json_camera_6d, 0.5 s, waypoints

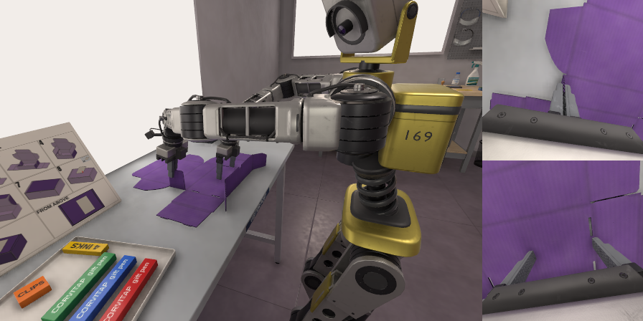R -62 39 974, -11 89 45, 39 -38 84, 109. L -249 46 860, -16 87 47, 42 -38 83, 2. Base. Camera 438, -3 -92 -40
{"right": {"position": [-0.062, 0.039, 0.974], "rotation": [-0.915, -0.268, 0.301, 0.388, -0.381, 0.839], "gripper": 0.109}, "left": {"position": [-0.249, 0.046, 0.860], "rotation": [-0.896, -0.327, 0.302, 0.416, -0.377, 0.827], "gripper": 0.002}, "base": [0.000, 0.000, 0.000]}

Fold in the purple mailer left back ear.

{"right": {"position": [-0.058, 0.056, 0.981], "rotation": [-0.924, -0.245, 0.295, 0.371, -0.381, 0.847], "gripper": 0.110}, "left": {"position": [-0.237, 0.041, 0.852], "rotation": [-0.896, -0.323, 0.304, 0.416, -0.372, 0.830], "gripper": 0.004}, "base": [0.000, 0.000, 0.000]}
